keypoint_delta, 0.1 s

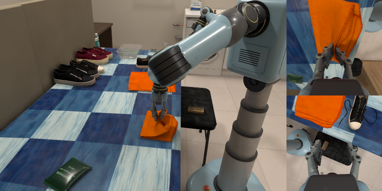R 327 429 1513, -42 90 -10, -27 -2 96, 75. L 75 583 837, -1 100 -7, 99 0 -17, 4. Camera 1391, 0 49 87, 100 -1 0

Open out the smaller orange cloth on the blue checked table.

R500500499 L475476510492499489501499487
